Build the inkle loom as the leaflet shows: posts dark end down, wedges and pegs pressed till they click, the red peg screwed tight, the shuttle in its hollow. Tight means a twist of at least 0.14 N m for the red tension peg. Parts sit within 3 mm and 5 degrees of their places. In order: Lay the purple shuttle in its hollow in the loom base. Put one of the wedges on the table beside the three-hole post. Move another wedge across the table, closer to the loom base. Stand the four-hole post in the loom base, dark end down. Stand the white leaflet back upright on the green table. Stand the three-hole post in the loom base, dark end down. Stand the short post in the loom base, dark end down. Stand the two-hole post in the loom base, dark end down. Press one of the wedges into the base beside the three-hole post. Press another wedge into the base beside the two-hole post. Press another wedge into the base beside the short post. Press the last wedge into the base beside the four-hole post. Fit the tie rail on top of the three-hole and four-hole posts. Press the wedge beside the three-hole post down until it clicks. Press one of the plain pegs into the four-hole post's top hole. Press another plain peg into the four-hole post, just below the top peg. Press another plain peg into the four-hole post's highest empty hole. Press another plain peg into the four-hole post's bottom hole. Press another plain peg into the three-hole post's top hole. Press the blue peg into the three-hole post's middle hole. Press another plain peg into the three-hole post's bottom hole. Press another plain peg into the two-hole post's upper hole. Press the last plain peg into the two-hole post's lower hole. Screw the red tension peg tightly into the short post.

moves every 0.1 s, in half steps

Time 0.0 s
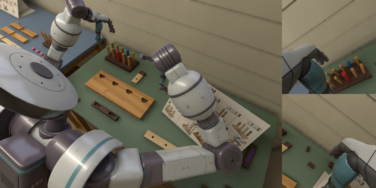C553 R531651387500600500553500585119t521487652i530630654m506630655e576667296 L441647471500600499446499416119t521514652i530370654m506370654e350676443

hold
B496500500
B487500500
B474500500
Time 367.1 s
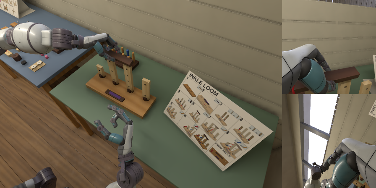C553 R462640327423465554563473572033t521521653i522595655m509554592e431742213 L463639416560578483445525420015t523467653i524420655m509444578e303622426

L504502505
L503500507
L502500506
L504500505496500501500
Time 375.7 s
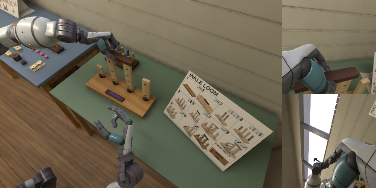C553 R461640327423465554563473572033t521521653i522595655m509554592e431742213 L464640417552580471444506417015t523467653i524420655m509444578e307620426

L500494500
L500490500496500501500
L499488498495500504500
L499490498493500505500
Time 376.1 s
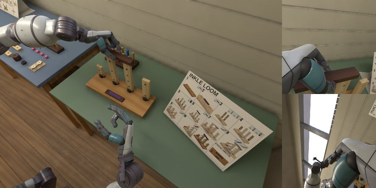C553 R461640327423465554563473572033t521521653i522595655m509554592e431742213 L464639417551580469444503417015t523467653i524420655m509444578e308619426

L499492498495500504500
hold
L500498500498500501500
hold
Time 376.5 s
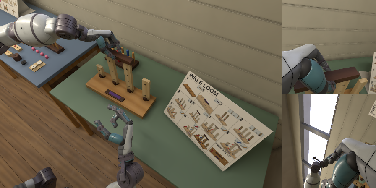C553 R461640327423465554563473572033t521521653i522595655m509554592e431742213 L464638417550580467444500417015t523467653i524420655m509444578e308619426

L500500500
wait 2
L497500499507500497500
L493502494517500489500
L490504491526500484500
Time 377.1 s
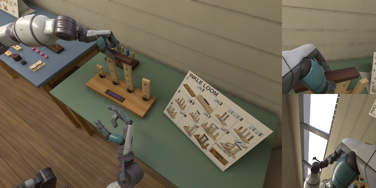C553 R462640327423465554563473572033t521521653i522595655m509554592e431742213 L464638417552580471444506417015t523467653i524420655m509444578e307619426

L490504491529500481500e471514502
L495504491522500485500e479508501
L498506494512500491500
L501506497
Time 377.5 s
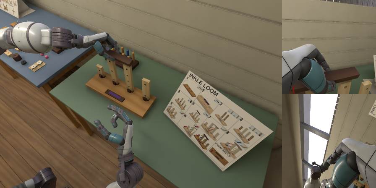C553 R461640327423465554563473572033t521521653i522595655m509554592e431742213 L462639416560578483446524420015t523467653i524420655m509444578e303621426

L503506501
hold
L501502504
L504500505
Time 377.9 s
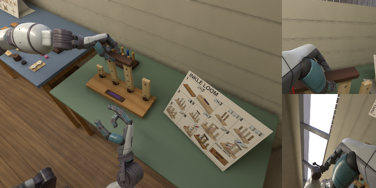C553 R462640327423465554563473572033t521521653i522595655m509554592e431742213 L463640416560578483446524420015t523467653i524420655m509444578e303622426

L505500507
L504500505496500501500
L502502506489500506500
L502504506485500510500
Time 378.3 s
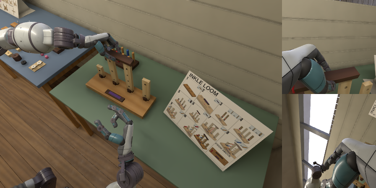C553 R461640327423465554563473572033t521521653i522595655m509554592e431742213 L463640417559579481445521419015t523467653i524420655m509444578e304622426

L504506505482500513500
L504508505482500513500
Re501500502 L504512505482500513500e515488499
L500500500502500499500e498500501
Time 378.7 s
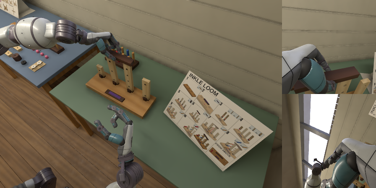C553 R461640327423465554563473572033t521521653i522595655m509554592e431742213 L464640417552580470444506417015t524467654i524420655m509444578e307620426

L499500498
hold
hold
hold
hold
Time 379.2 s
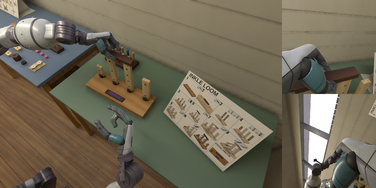C553 R461640327423465554563473572033t521521653i522595655m509554592e431742213 L464640417554580474444510418015t523467654i524420655m509444578e306620426

hold
L500496500
L500492500498500501500
L503488501493500505500
L502488499488500507500
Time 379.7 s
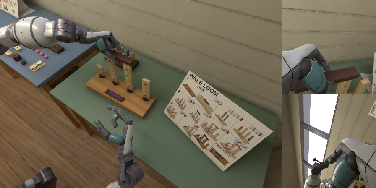C553 R461640327423465554563473572033t521521653i522595655m509554592e431742213 L464639417552580471444507417015t523467653i524420655m509444578e307620426

L502490499488500507500
L500496500491500505500
hold
hold
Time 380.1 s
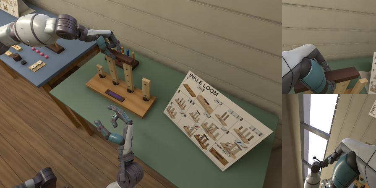C553 R462640327423465554563473572033t521521653i522595655m509554592e431742213 L464638417550580467444501417015t523467653i524420655m509444578e308619426

hold
L497498497506500498500
L493498494515502490500
L492500490526502484500
L492502490529500481500e471512502
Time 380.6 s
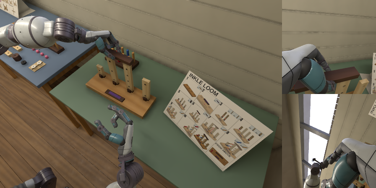C553 R462640327423465554563473572033t521521653i522595655m509554592e431742213 L463638417553580472444508418015t523467653i524420655m509444578e306620426

L494504489524500485500e479508501
L498504494
L500508500503500497500
L503506501
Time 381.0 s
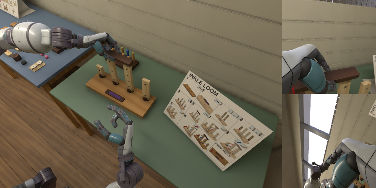C553 R461640327423465554563473572033t521521653i522595655m509554592e431742213 L463639416560578483445524420015t523467654i524420655m509444578e303622426

L501504502
L503500503
L504500505
L504500505
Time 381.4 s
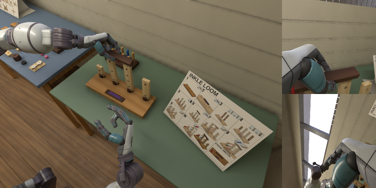C553 R461640327423465554563473572033t521521653i522595655m509554592e431742213 L463639416560578483445524420015t523467654i524420655m509444578e303622426

L502502506497500503500
L502502506489500506500
L504504505485500510500
L504504505482500513500
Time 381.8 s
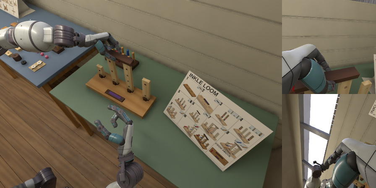C553 R461640327423465554563473572033t521521653i522595655m509554592e431742213 L464640417558579479445519419015t523467654i524420655m509444578e305621426

L504506505482500513500
L502508506482500513500
L501512504485500510500e510492498
L500514500490500508500
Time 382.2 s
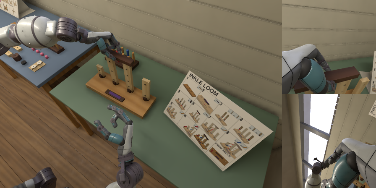C553 R461640327423465554563473572033t521521653i522595655m509554592e431742213 L464640417550580468443503418015t524467654i524420655m509444578e308620426

L500500500502500499500
hold
hold
hold
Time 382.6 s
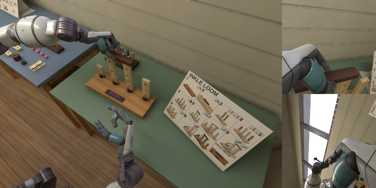C553 R461640327423465554563473572033t521521653i522595655m509554592e431742213 L464640417551580469443503418015t523467654i524420655m509444578e307619426

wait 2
L501496502
L500490500
L499486498496500501500
L499488496495500504500
